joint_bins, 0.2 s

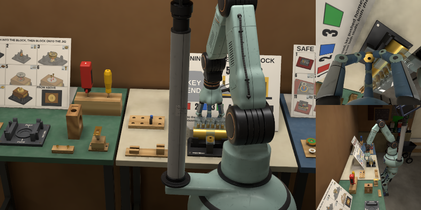R joints -14 27 124 -3 25 -164, 387 95 79, 0 0 -100, -100 -1 0, 21, tips 0 -16 145, 17 10 145, -15 10 145. Torso joints 318. Base. Camera -1268 193 1163, 85 5 -53, 7 -100 1

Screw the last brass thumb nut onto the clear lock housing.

128 128 128 128 128 141 11 128 128 128 128 128 128 128 128 128 128 128 128 128
